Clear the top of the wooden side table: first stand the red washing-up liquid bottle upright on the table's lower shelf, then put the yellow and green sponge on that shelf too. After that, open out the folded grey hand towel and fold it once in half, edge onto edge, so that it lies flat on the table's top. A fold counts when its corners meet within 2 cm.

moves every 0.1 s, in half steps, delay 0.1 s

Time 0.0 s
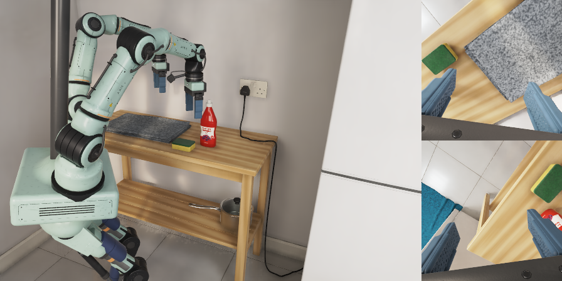C522 R490596554500600500462500592094e452525491 L446590626500600500462500593094e388519580

hold
R504500494 L503500497501500497500
R514500486500502500500 L511502494503502490500
R529500468500506500500 L521504486508502480500
R547500452500510500500 L532506478510504469500
R563500433500514500500 L544508469515506459500
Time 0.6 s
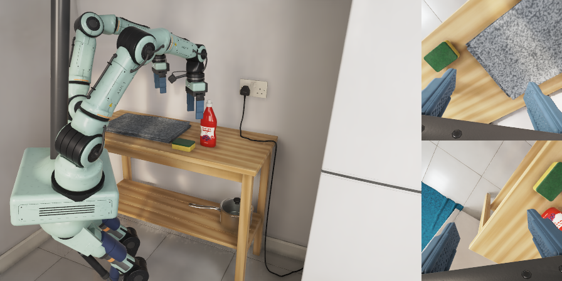C522 R492596552500600500463500593094e452525489 L447591625505600502463500593094e386518578

R576500420500516500500 L555508464518508449500
R583500411500518500500 L561508462520508444500
R588500407500520500500 L562506459521508440500
R588500407500520500500 L561506457521508440500
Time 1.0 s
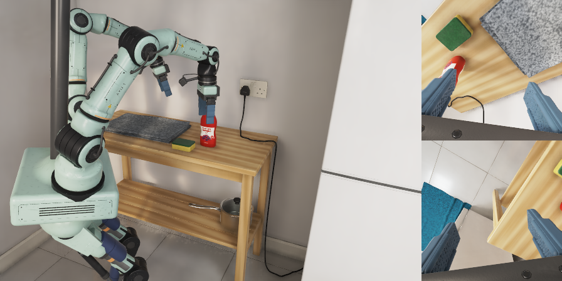C522 R504596538500600500472500596094e455525483 L456592619534594510467502594094e378515572

R588500407500518500500 L559504458521506440500
R580500414500516500500 L554504462519504447500
R571500426500514500500 L546504467517502453500
R563500433499514498500 L541506471516500460500
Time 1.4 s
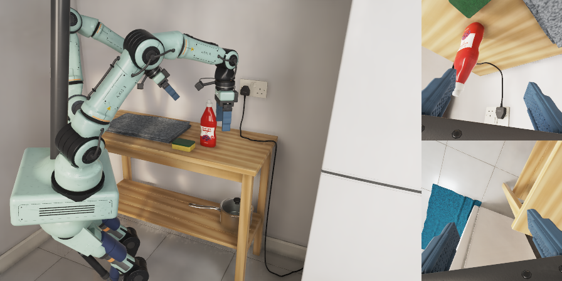C522 R519596521500600501483499599094e460526477 L467593611566573518472502596094e370515569

R560502436499514498500 L542512464513494466500
R560500436500514500500 L548522455511484471500
R553502445500512500500 L550532448508470480500
R540500458 L549542447505458490500
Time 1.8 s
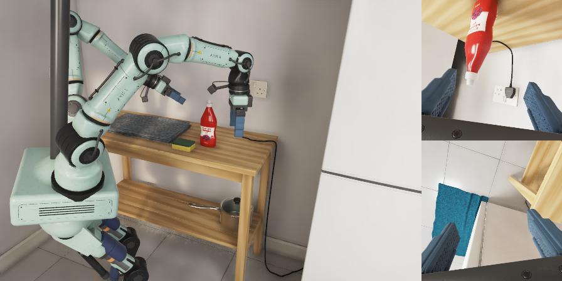C522 R530596509500600500492500600094e464529474 L474595604579555526468501595094e370518576

R524500477500504500500 L543552449501448497500
L541558447498442501500
L541562443497438503500
L542562438498436505500
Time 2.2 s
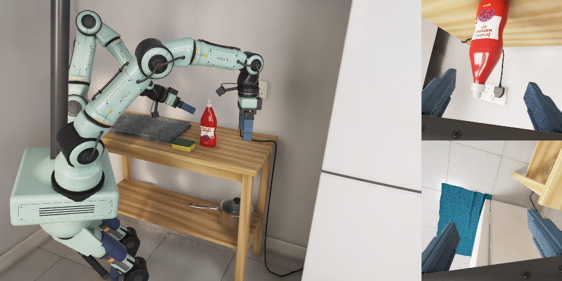C522 R535596504500600500496499600094e467531474 L483604594571551549443501582094e392518576

L538558440498440505500
L534552446499446503500
L527542456499456503500
L518532468499468503500
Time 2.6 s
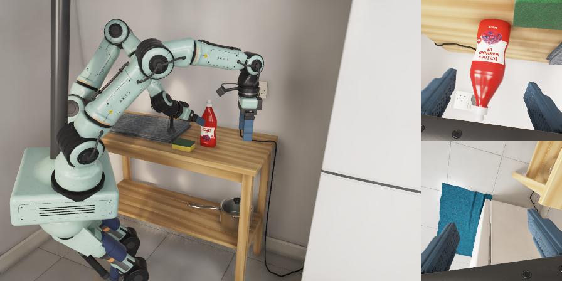C522 R535596503500600500496500600094e467531474 L490614584547554570417500555094e421525567

L512518479498482501500
L505508490500492500500
hold
hold
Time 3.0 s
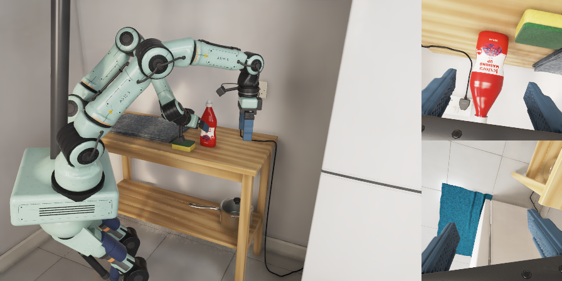C522 R535596503500600500496500600094e467531474 L492619579535554576409500542094e431530561

hold
L506504511
L511510524
L522520545500498500500
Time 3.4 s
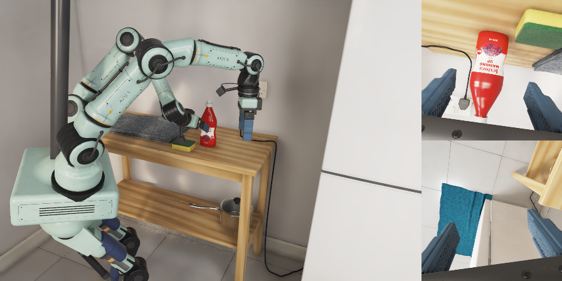C522 R535596503500600500496500600094e467531474 L493619580535554576409500542094e431530561

L530526561500496500500
L537532576500496500500
L538530584500496500500
L536526583
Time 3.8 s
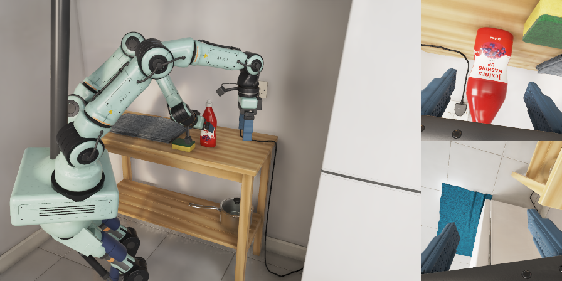C522 R535596503500600500496500600094e467531474 L498624591533554577408500540094e434534564

L532518578
L527512565
L522506556499500498500
L516504539
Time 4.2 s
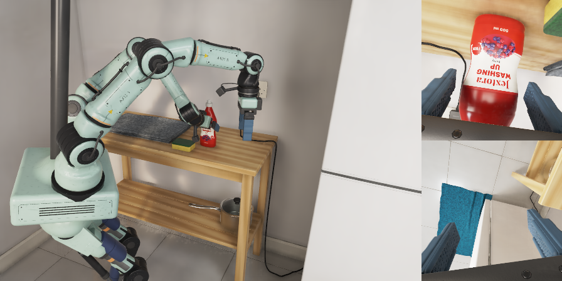C522 R535596503500600500496500600094e467531474 L504627604532554578408499539094e437539569

L509502526
L507500513
L502500506
hold
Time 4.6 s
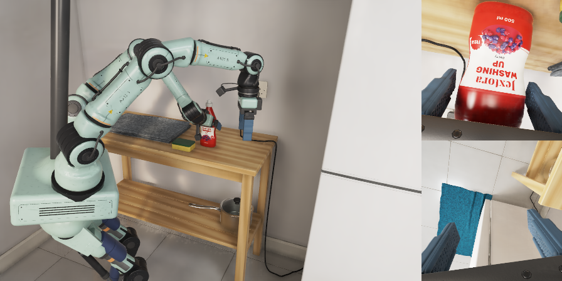C522 R535596503500600500496500600094e467531474 L506627609532554577408500539094e437540571

L500500500500500500460
L500500500500500500460
L500500500500500500460
L500500500500500500490
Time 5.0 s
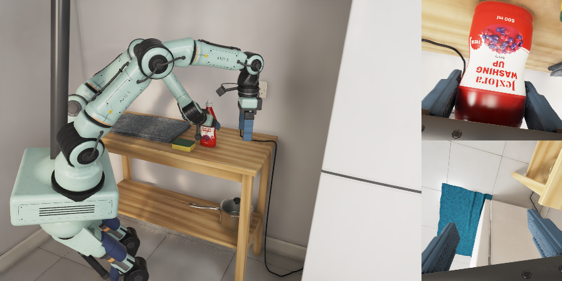C522 R535596503500600500496500600094e467531474 L506628609532554577408500539081e437540571

L500500500500500500490
L500500500500500500490
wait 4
L499490498
L498478494
L495456487
L492438477500498500500
L484430461500496500500
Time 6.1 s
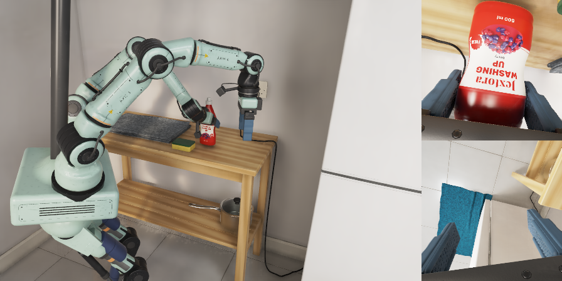C522 R535596504500600500496500600094e467531474 L506623608532555577408500538081e436539571

L476434445500492500500
L463452426502490499500
L453470410502488499500
L443488399500486500500
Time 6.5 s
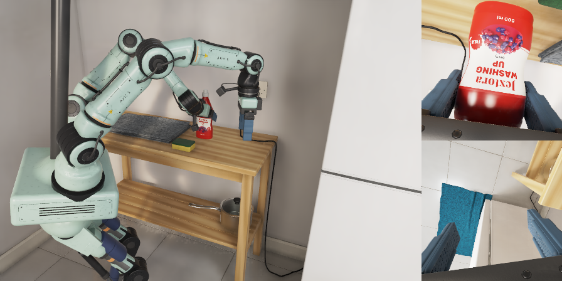C522 R535596504500600500496500600094e467531474 L501613597529555579406500534081e430532568

L434500396500486500500
L426512399500490500500
L419520403502494499500
L419526408500494500500
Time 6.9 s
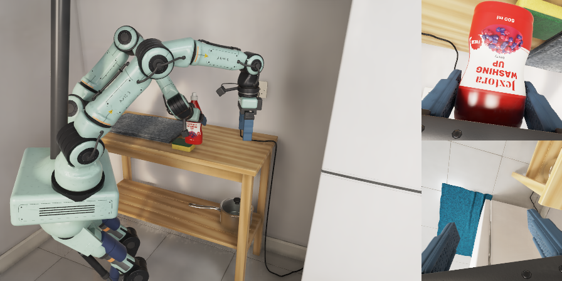C522 R535596504500600500496500600094e467531474 L488613580523555580404500528081e429529561

L419532414500494500500
L430548427501492502500
L440564445501490502500
L458588464501486502500
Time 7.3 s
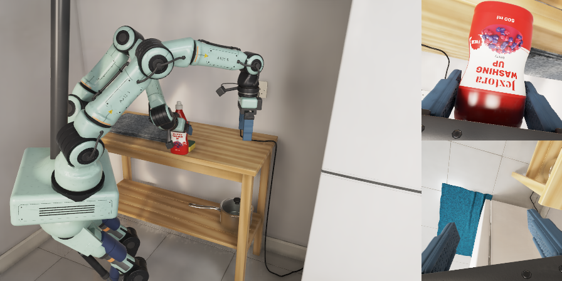C522 R535596503500600500496500600094e467531474 L474620565520555581403500524081e431529554

L470602481500484500500
L481616494500484500500
L485622499500482500500
L488626502500482500500
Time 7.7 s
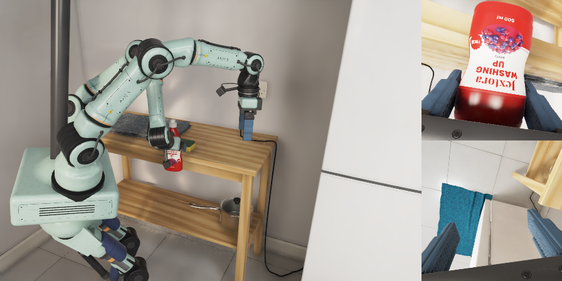C522 R535596503500600500496500600094e467531474 L469639562512554583401500515081e443540547

L488626502500482500500
L488624502500482500500
L488624502500482500500
L488624502500482500500
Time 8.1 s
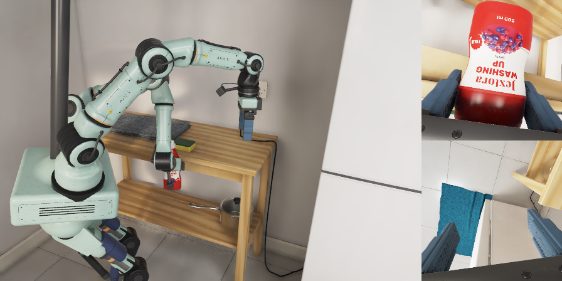C522 R535596503500600500496500600094e467531474 L467662563502554584400500503081e454559542

L488624502500482500500
L488624502500482500500
L490624501497484499500
L489622504497486499500
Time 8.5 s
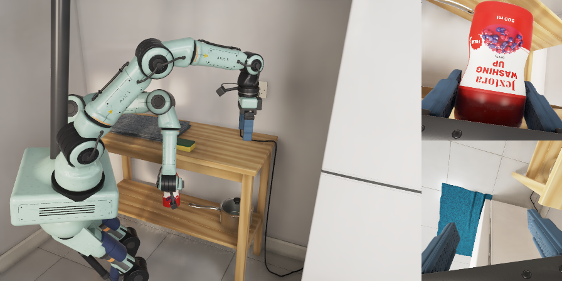C522 R535596504500600500496500600094e467531474 L465685563492554584400500491081e460581539

L487618511497490499500
L483612525500500500500
L482606540500512500500
L480598556500526500500
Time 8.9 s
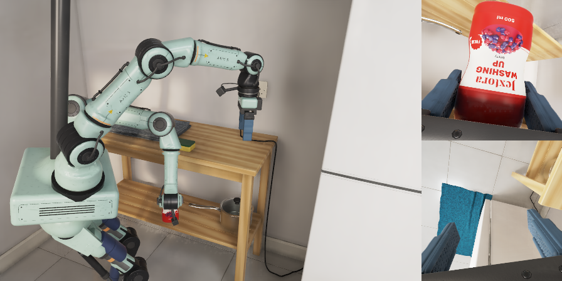C522 R535596504500600500496500600094e467531474 L462707566488554583401500486081e461601538

L477590567500536500500
L476586576500542500500
L476584576500542500500
L477576572500540500500e472570499
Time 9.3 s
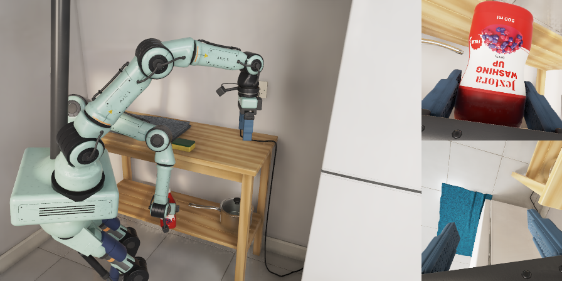C522 R535596503500600500496500600094e467531474 L459724579507554584400500508081e457616539

L479564560498534501500
L484546546498526501500
L490530531500518500500
L495514517
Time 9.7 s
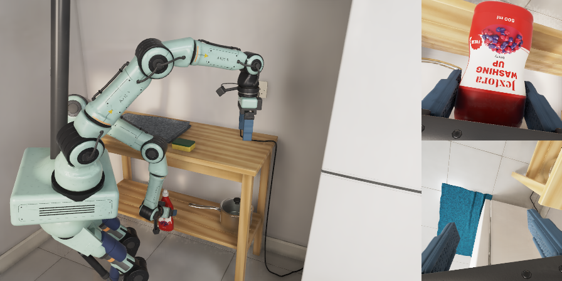C522 R535596504500600500496500600094e467531474 L456736590523555580404500527081e452628540

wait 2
L499498498
hold
L500498500
L495500510
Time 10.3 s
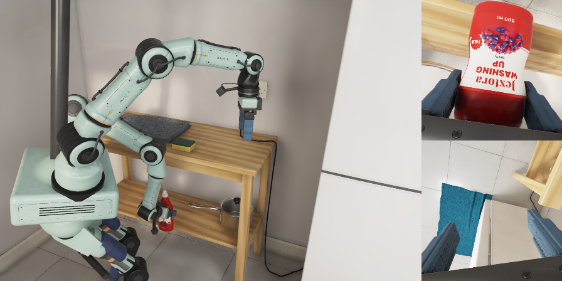C522 R535596504500600500496500600094e467531474 L455737591525555580405500530081e451631540

L492502524
L485506541e494512542
L483508553e492512554
L479510560
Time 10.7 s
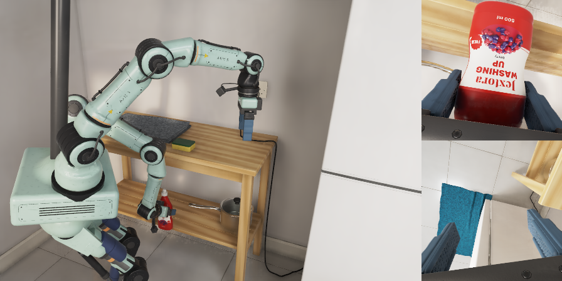C522 R535596503500600500496500600094e467531474 L454738596525554580405500530081e450632543

L481508560e488512551
L485506552e488508555
L487502547
R500500500 L491500541
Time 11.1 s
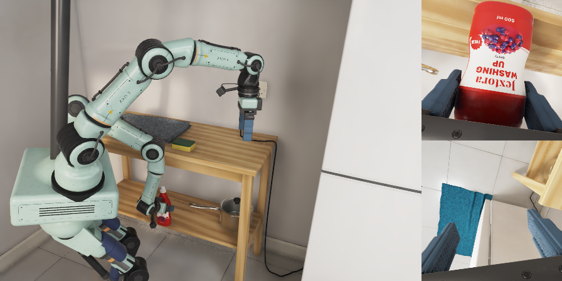C522 R535596503500600500496500600094e467532474 L451740606525554580405500530081e448634553

L490502538
L492500537
L490500538
L492500537
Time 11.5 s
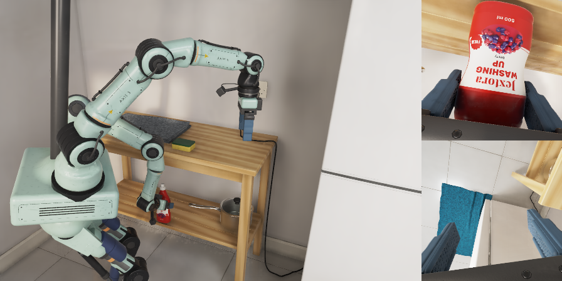C522 R535596503500600500496500600094e467531474 L449741613525555580405500530081e447635559

L490500538
L492500537
L490500538
L492500531
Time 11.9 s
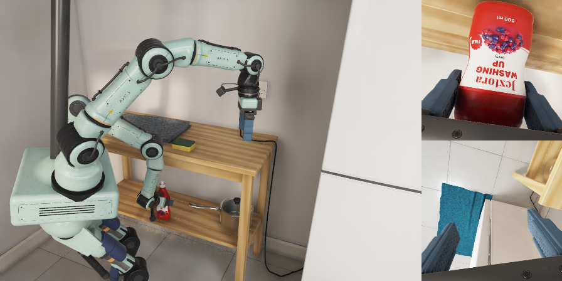C522 R535596503500600500496500600094e467531474 L448741620525554580405500530081e445636563

L493500524
hold
hold
hold
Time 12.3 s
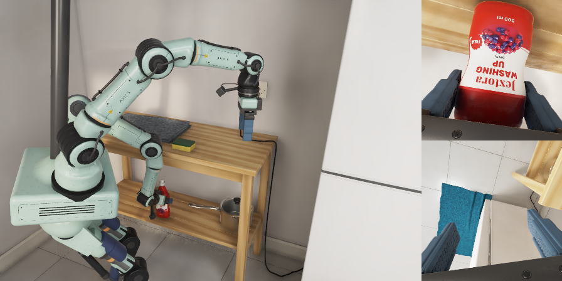C522 R535596504500600500496500600094e467531474 L447741624525554580405500530081e444636565

hold
L500502500
L500506500e493506509
L500512500e487510517
L502512499e487510517
L499512498
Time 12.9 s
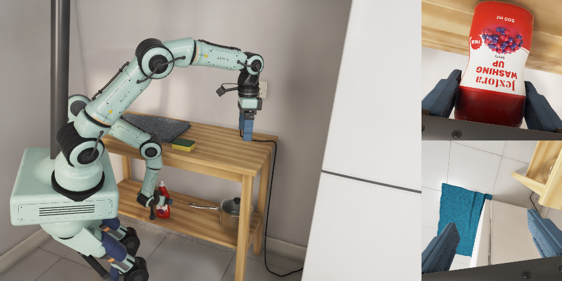C522 R535596504500600500496500600094e467531474 L447743624525554580405500530081e443637567

L499498498e504498494
hold
hold
hold
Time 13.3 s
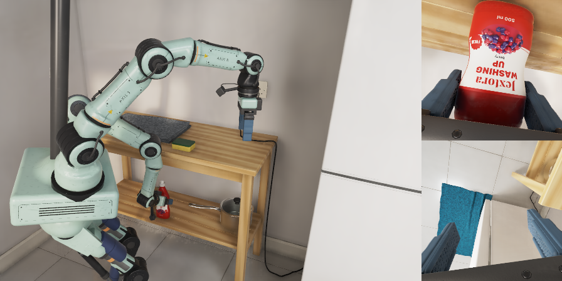C522 R535596504500600500496500600094e467531474 L447743624525554580405500530081e443637567

L499498498
hold
L500500500500500500514
hold
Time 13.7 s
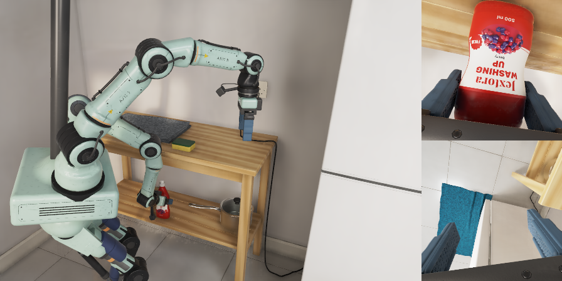C522 R535596503500600500496500600094e467531474 L447743625525554580405500530081e443637567

hold
hold
hold
hold
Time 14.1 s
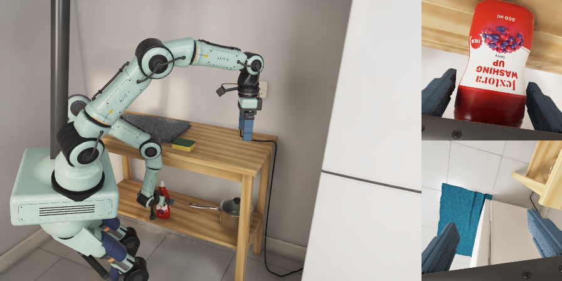C522 R535596503500600500496500600094e467531474 L447743625525554580405500530094e443637567

hold
L497498486
L493494473
L486486448
L483480428
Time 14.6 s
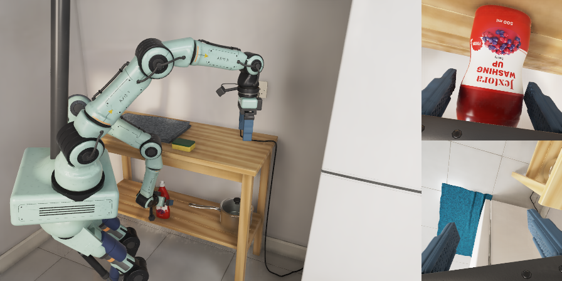C522 R535596503500600500496500600094e467531474 L446742621525554580405500530094e444637566

L487472405496502501500
L497464395495504504500
L516454395491504505500
L536446398489506504500
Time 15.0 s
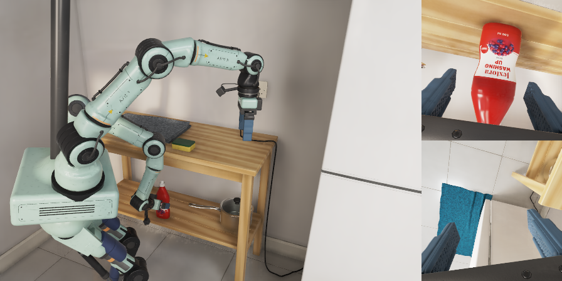C522 R535596503500600500496500600094e467531474 L444736605526557578405500531094e449632559

L555440404485506505500
L565436407483508506500
L570436409481508507500
L572436409481508507500
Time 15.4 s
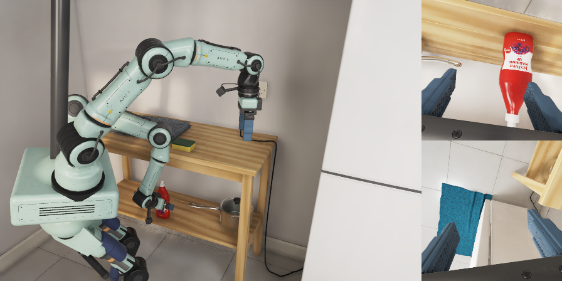C522 R535596503500600500496500600094e467531474 L453726587527565571407500536094e456618552

L572436409481508507500
L570434409482510509500
L565428415484512508500
L559420426484514508500
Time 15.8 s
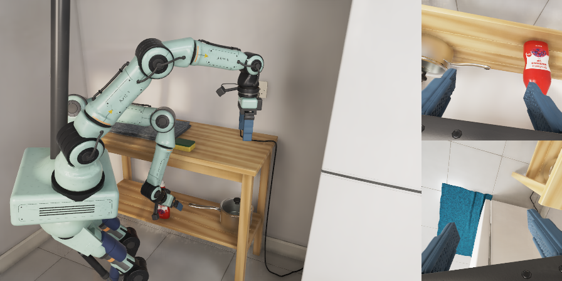C522 R535596503500600500496500600094e467531474 L465714570527574562409499541094e461600547

L548406443486516507500
L538394459487520507500
L528384471490524508500
L523378481490526508500
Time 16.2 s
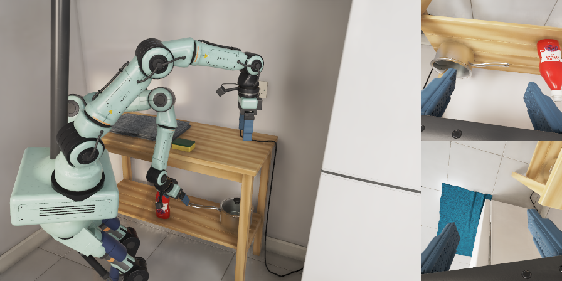C522 R535596503500600500496500600094e467531474 L473696560530580552414499551094e460579545

L517372488492528507500
L516372490492528507500
L517372488492528507500
L517372488492528507500
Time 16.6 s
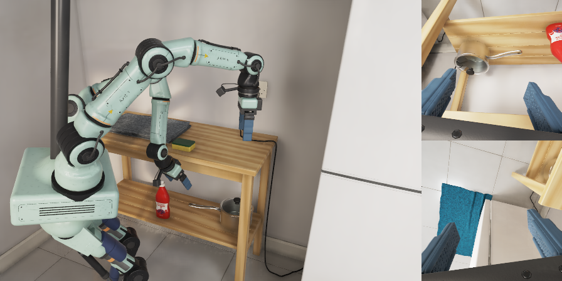C522 R535596503500600500496500600094e467531474 L476673557534584542424499565094e452554549

L517370488492528507500
L514374491492528507500
L511384496491530505500
L506398506495532504500
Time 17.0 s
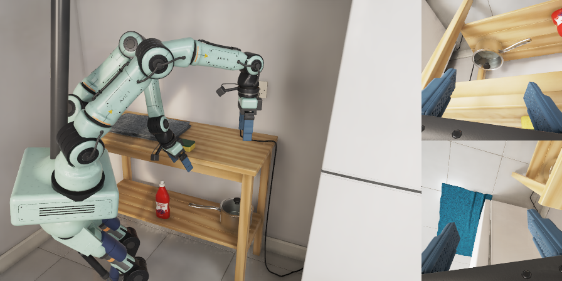C522 R535596503500600500496500600094e467531474 L479650555537587531437499578094e435532554

L499418522496536501500
L492436537500540500500
L484454550501544497500
L478464559502544495500
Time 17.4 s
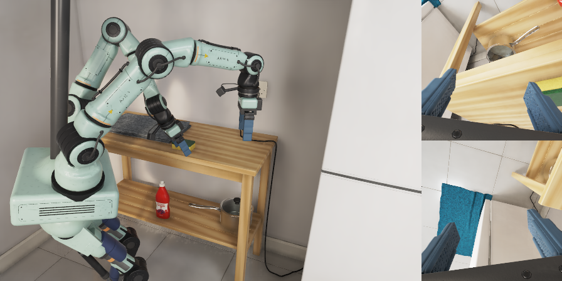C522 R535596503500600500496500600094e467531474 L479635559543588520457501590094e418522563

L477470561502544493500
L477472561502544493500
L478476557502540495500
L479478550502536495500
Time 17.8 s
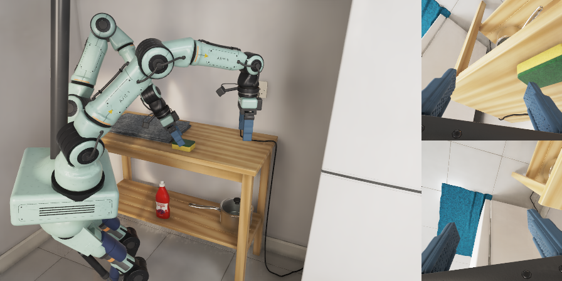C522 R535596503500600500496500600094e467531474 L475630570550586508483501599094e404519572

L481480549502534495500e455494512
L477482555500534494500e461496510
L470486564499536492500e464500513
L455494577498538488500e471504519
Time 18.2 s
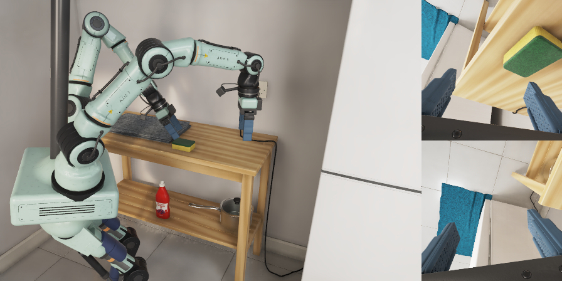C522 R535596503500600500496500600094e467531474 L472626579554584497505500600094e395518575

L449500588498540484500
L447502591498538482500
L450504581498534484500
L461504563498524488500
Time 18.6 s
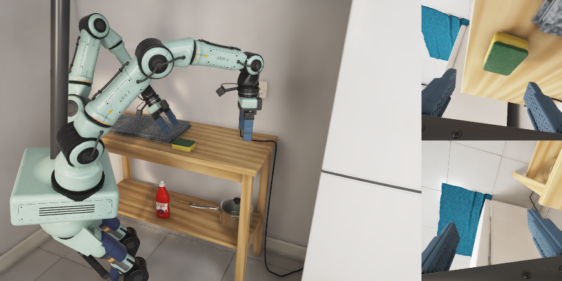C522 R535596503500600500496500600094e467531474 L463626595559579482529500596094e392519579

L472504542497518492500
L486502522
L494502508
hold
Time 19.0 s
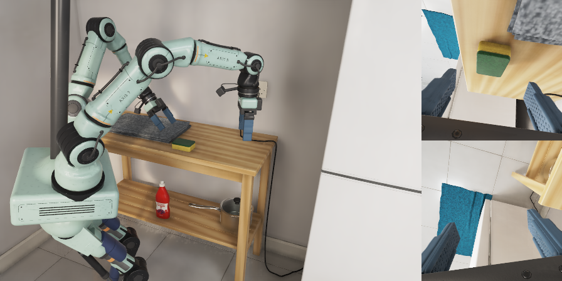C522 R535596504500600500496500600094e467531474 L458626602560576474539500592094e398521581

hold
L509510497
L519522493
L535540485
L548554481
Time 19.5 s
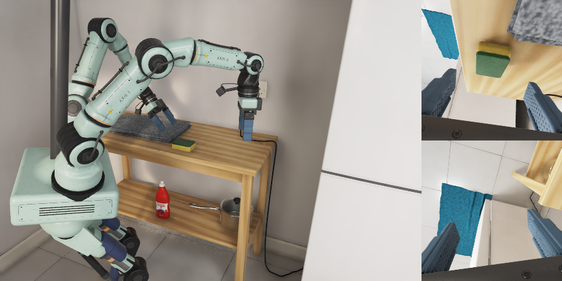C522 R535596503500600500496500600094e467531474 L460628602560576474539500592094e401522581

L560566477
L562572476
L554564479e579546502
L543552483
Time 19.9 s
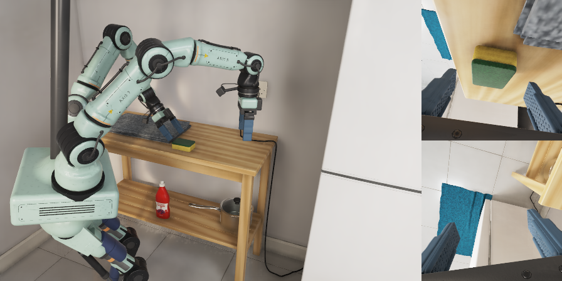C522 R535596503500600500496500600094e467531474 L469639598560576474539500592094e415529582

L529536487
L521524493
L509512497
hold
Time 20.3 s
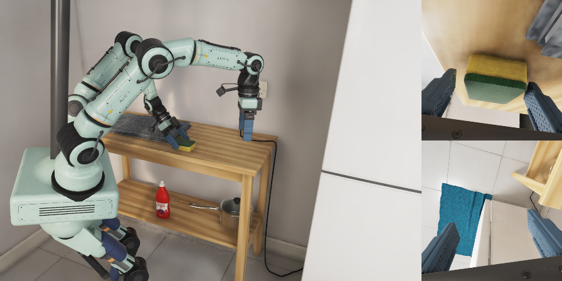C522 R535596503500600500496500600094e467531474 L476647595560576474539500592094e424535582

hold
L500500500500500500460
L500500500500500500460
L500500500500500500461
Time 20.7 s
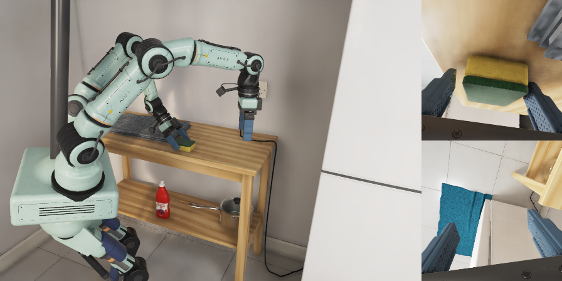C522 R535596503500600500496500600094e467531474 L476647595560576475539500592083e425535582

L500500500
hold
L500502500500500500495
hold
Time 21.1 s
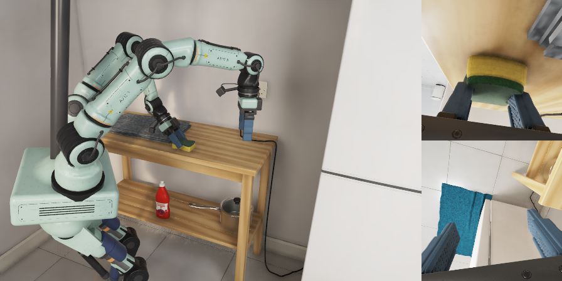C522 R535596503500600500496500600094e467531474 L476647595560576475539500592046e425535582

hold
L500490500
L500478500
L501460497501498502496
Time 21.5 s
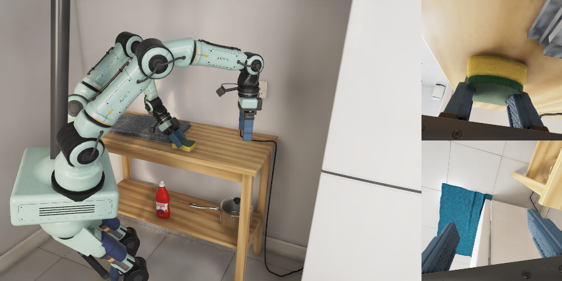C522 R535596503500600500496500600094e467531474 L476646595560576475539500592044e424535582

L501446491501496504509
L502438480503490508500
L502440470505486513500
L503452454505478520500
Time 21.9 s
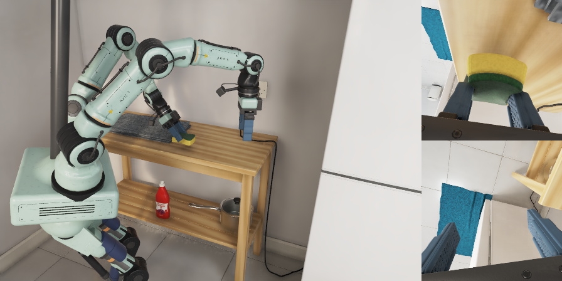C522 R535596503500600500496500600094e467531474 L476637593559578478535500594045e417528579

L503466444504472524500
L499482432504466522500
L498492429502462518500
L494504424501460515500
